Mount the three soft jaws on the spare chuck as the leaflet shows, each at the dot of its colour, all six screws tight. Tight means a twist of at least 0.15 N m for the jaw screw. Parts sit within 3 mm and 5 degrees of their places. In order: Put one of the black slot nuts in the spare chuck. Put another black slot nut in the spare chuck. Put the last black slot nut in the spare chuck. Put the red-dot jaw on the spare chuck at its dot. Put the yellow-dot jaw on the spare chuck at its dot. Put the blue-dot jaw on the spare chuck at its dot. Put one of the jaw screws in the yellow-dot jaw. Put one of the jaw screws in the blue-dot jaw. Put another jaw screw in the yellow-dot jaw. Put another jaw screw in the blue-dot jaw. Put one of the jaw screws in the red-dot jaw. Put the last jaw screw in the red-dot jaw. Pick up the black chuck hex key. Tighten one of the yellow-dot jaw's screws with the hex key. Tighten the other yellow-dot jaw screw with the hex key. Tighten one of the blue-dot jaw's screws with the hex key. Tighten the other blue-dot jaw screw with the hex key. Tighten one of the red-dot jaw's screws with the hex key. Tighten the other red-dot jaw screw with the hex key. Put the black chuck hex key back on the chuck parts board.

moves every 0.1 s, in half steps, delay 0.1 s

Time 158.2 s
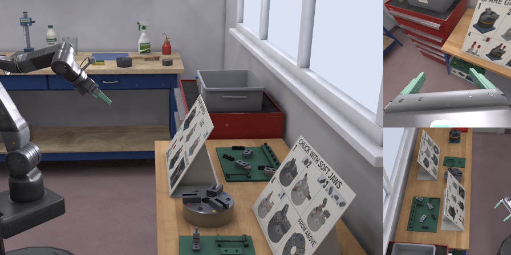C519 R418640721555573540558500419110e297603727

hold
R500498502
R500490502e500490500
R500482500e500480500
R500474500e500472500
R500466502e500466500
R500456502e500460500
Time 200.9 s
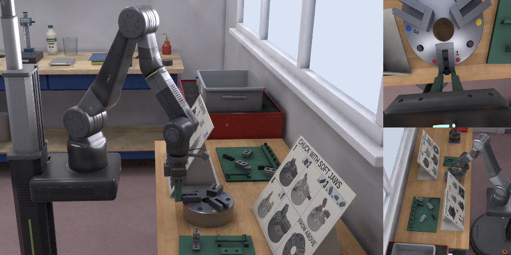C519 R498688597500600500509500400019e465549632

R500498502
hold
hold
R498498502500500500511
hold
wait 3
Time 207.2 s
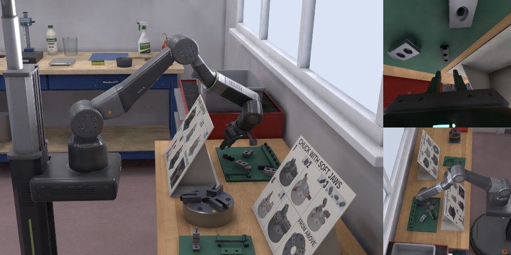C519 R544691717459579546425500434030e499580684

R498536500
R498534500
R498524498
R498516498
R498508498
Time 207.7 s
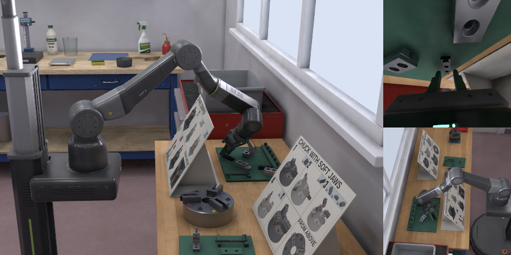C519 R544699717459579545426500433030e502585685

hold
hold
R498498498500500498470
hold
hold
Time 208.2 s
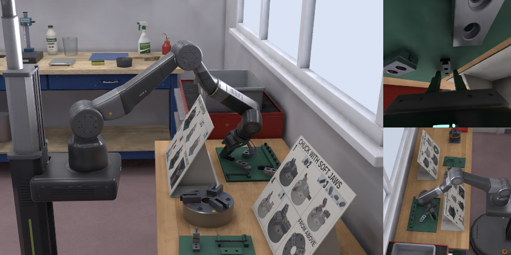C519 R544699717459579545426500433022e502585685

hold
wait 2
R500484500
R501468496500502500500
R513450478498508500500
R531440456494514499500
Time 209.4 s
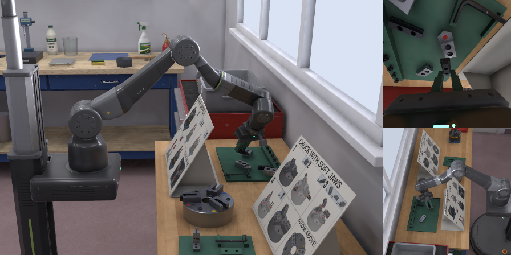C519 R562685692474585545409494459019e501579668

R535494368487554494500
R499494367489554495500
R465494371491554495500
R435492385495552495500
R414494396499548494500
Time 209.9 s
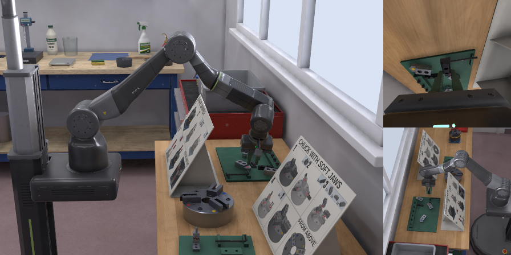C519 R563684658501590543400497509019e492567650

R405498405499544496500
R406502413502538498500
R424510431502526498500
R445518451500514498500
R471514476
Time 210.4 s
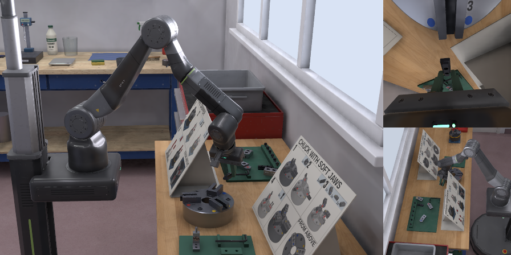C519 R540685635519589541409500542019e480558638

hold
hold
hold
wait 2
R498498502
R499498504
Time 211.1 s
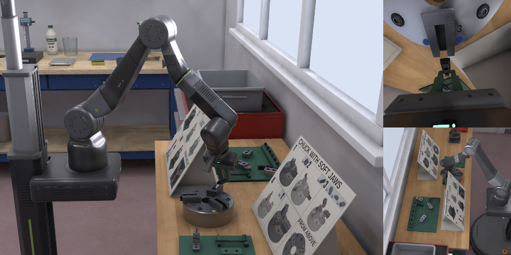C519 R538687633520589540410500543019e480558638

hold
hold
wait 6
R495506491
R492512483
R492508485
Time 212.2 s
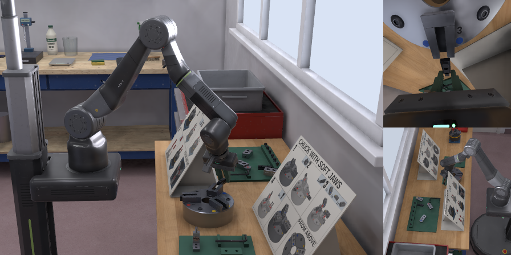C519 R538688632520589540410500543019e480558636

R495502493500502500500
hold
R498500500
R498500500
R498500500
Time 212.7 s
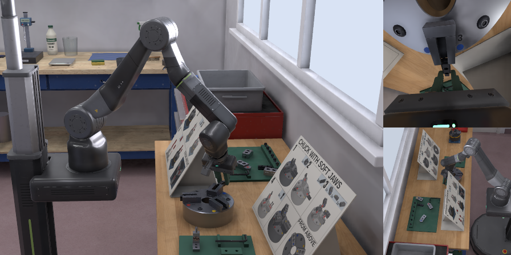C519 R537689631520589540410500543019e481559636

R496498499504500498500
R496494499509500495500
R496492499513500494500
R498490498515500494500
R496490497515498494500
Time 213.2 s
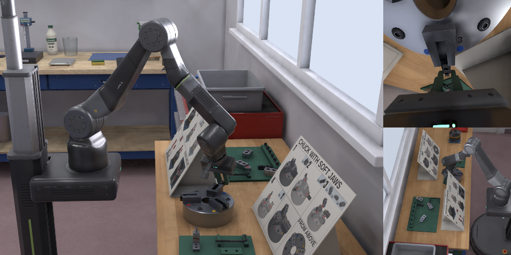C519 R537688630523585548410500544019e480560632

R495490495515498492500
R495492495511500494500
R495494495506500497500
R496496497
R496498497
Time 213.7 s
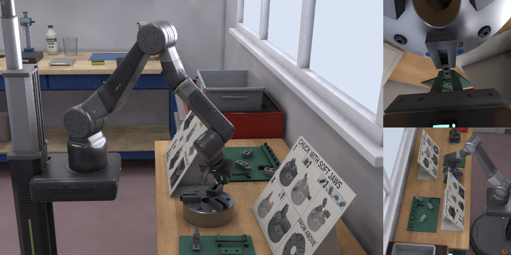C519 R536686628526579555410500543019e480561627

R496498497
hold
hold
hold
R493498493
R490498483
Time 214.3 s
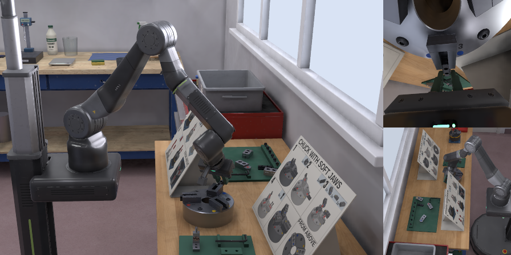C519 R536686627526579555410500543019e479561627

R488498481
R490498485
R493498491500500500500
hold
hold
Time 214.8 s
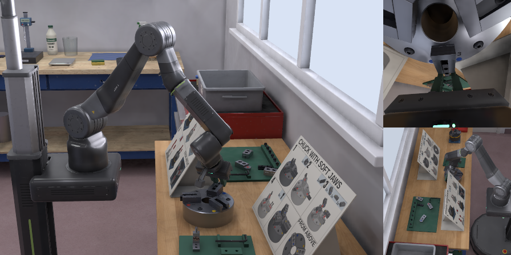C519 R534686624526579555410500543019e478561624

hold
R498500502500500500510
R498500502500500500508
R498498502
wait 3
R501498506498500500500
R506496515494500501500
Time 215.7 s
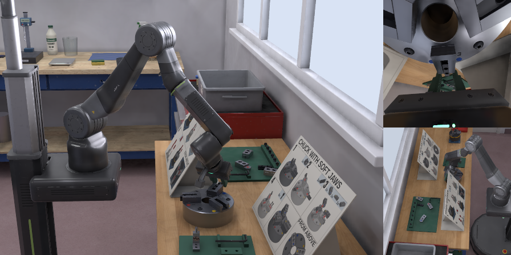C519 R534687624526579555410500543027e479561625

R507494521492500503500
R505494522492500503500
R504496514494500503500
hold
hold
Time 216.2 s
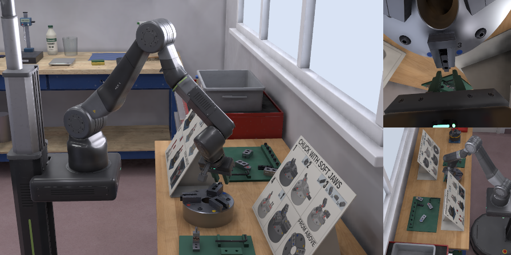C519 R536686628524583550410500543027e479559629

R498498502
hold
hold
R498498500500500500474
hold
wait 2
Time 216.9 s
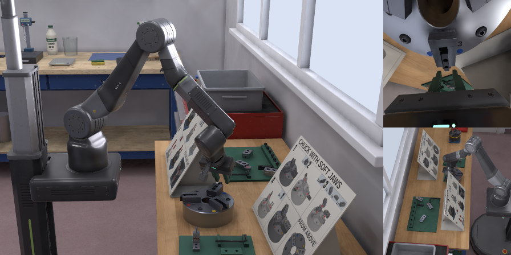C519 R536686628524583551410500543008e479559629

hold
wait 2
R493498491
R488498481
R488498481
R490500487
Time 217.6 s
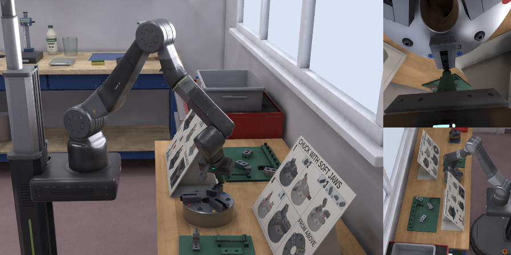C519 R534686625524583551410500543000e478559628

R495500493
hold
hold
hold
R499496504500500500530
R501490508
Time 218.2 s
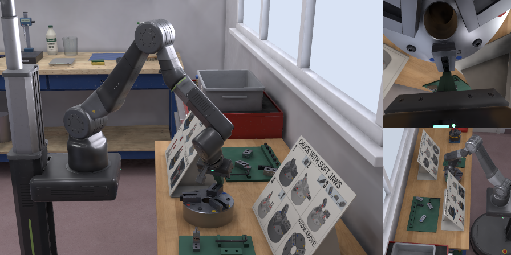C519 R534686624524583551410500543000e478559627

R501480506
R501474508498498498500
R512476529491478493500
R527482553483454490500
R537492570476432487500
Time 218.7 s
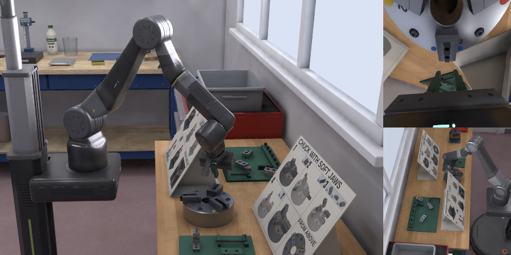C519 R536681628521584549405504532030e476557631

R538502574470418484500
R538506572470412484500
R537506568470412484500
R537508564470412486500
R537508564470410488500
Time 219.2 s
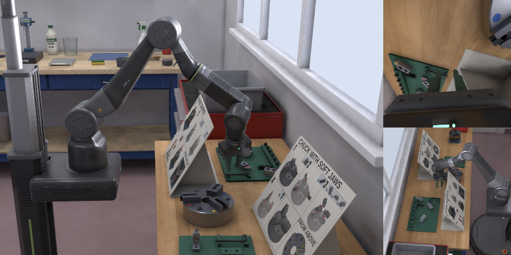C519 R548682648498596529417515446030e486561652

R541510567470410490500
R545510571473412491500
R553512582475418491500
R560514593479430491500
R564518601489452489500
